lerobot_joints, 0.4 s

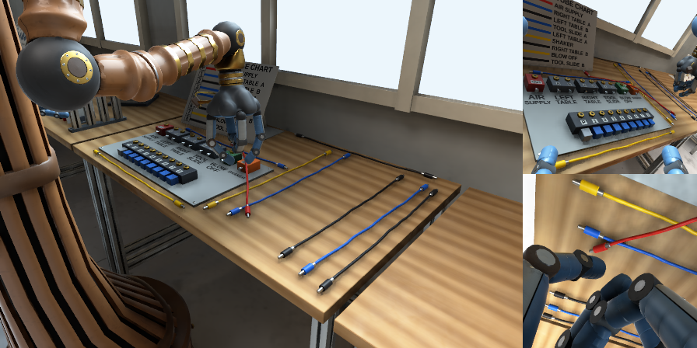R joints -45 -31 35 123 8 -105 38, 331 -356 133, -9 -19 -98, 91 -41 0, 25, tips 0 -19 175, -25 0 113, 0 25 179, 15 0 150. L joints 13 -56 33 98 126 -90 34, 122 296 244, 84 -55 2, -19 -26 95, 195, tips 0 110 179, 110 0 179, 0 -110 179, -110 0 179. Torso joints 622. Camera -220 -1006 505, 63 64 -44, 72 -70 0
{"right_j1.pos": -44.5, "right_j2.pos": -30.9, "right_j3.pos": 35.2, "right_j4.pos": 123.2, "right_j5.pos": 7.6, "right_j6.pos": -104.7, "right_j7.pos": 38.1, "right_grip.pos": 13, "right_thumb_x.pos": 0.0, "right_thumb_y.pos": -19.4, "right_thumb_z.pos": 174.7, "right_index_x.pos": -25.2, "right_index_y.pos": -0.1, "right_index_z.pos": 113.3, "right_middle_x.pos": 0.0, "right_middle_y.pos": 25.0, "right_middle_z.pos": 179.0, "right_ring_x.pos": 15.3, "right_ring_y.pos": -0.1, "right_ring_z.pos": 149.7, "left_j1.pos": 13.0, "left_j2.pos": -55.7, "left_j3.pos": 33.0, "left_j4.pos": 97.9, "left_j5.pos": 125.8, "left_j6.pos": -89.8, "left_j7.pos": 33.5, "left_grip.pos": 100, "left_thumb_x.pos": 0.0, "left_thumb_y.pos": 109.7, "left_thumb_z.pos": 178.8, "left_index_x.pos": 109.8, "left_index_y.pos": 0.0, "left_index_z.pos": 178.8, "left_middle_x.pos": 0.0, "left_middle_y.pos": -109.8, "left_middle_z.pos": 178.8, "left_ring_x.pos": -109.8, "left_ring_y.pos": 0.0, "left_ring_z.pos": 178.8, "t1.pos": 622.3}

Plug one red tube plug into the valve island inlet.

{"right_j1.pos": -46.2, "right_j2.pos": -25.7, "right_j3.pos": 37.0, "right_j4.pos": 113.7, "right_j5.pos": -1.2, "right_j6.pos": -109.4, "right_j7.pos": 44.8, "right_grip.pos": 13, "right_thumb_x.pos": 0.0, "right_thumb_y.pos": -19.7, "right_thumb_z.pos": 175.3, "right_index_x.pos": -25.9, "right_index_y.pos": -0.1, "right_index_z.pos": 113.6, "right_middle_x.pos": 0.0, "right_middle_y.pos": 25.1, "right_middle_z.pos": 179.1, "right_ring_x.pos": 18.8, "right_ring_y.pos": -0.1, "right_ring_z.pos": 146.5, "left_j1.pos": 13.0, "left_j2.pos": -55.7, "left_j3.pos": 33.0, "left_j4.pos": 97.9, "left_j5.pos": 125.9, "left_j6.pos": -89.8, "left_j7.pos": 33.5, "left_grip.pos": 100, "left_thumb_x.pos": 0.0, "left_thumb_y.pos": 109.8, "left_thumb_z.pos": 178.8, "left_index_x.pos": 109.9, "left_index_y.pos": 0.0, "left_index_z.pos": 178.8, "left_middle_x.pos": 0.0, "left_middle_y.pos": -109.8, "left_middle_z.pos": 178.8, "left_ring_x.pos": -109.8, "left_ring_y.pos": 0.0, "left_ring_z.pos": 178.8, "t1.pos": 622.2}
